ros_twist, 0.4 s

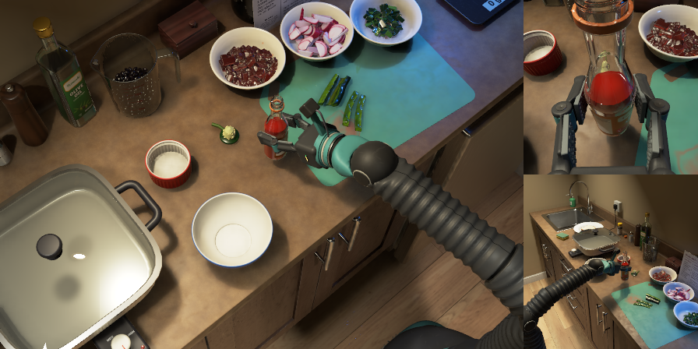R 622 113 1023, 88 19 -42, 21 -98 0, 45. Camera 102 584 2181, 35 -30 -89, -64 -77 0

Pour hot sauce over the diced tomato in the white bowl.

twist: {linear: {x: 0.000, y: 0.000, z: 0.026}, angular: {x: 0.00, y: 0.00, z: 0.00}}
gripper: {position: 0.035}
